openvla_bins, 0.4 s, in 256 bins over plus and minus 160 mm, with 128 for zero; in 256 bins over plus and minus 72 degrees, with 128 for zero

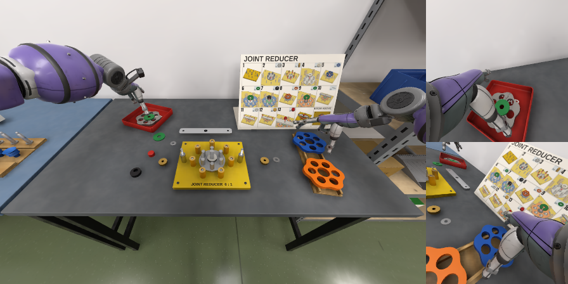R 380 -4 529, -16 76 63, -45 -63 64, 96, tips 15 -7 124, 27 143 98, 4 133 118, -10 35 63. L -298 -159 626, 20 62 76, 42 65 -63, 96, tips 14 7 124, 27 -143 98, 4 -135 117, -10 -35 63. Base. Head 0 45. Camera 418, 0 -71 -71

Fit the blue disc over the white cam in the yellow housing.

128 135 136 128 128 128 255 128 128 128 128 128 128 128 128 128 128 128 128 128 128 128 128 128 128 255 128 128 128 128 128 128 128 128 128 128 128 128 128 128 128 128 128
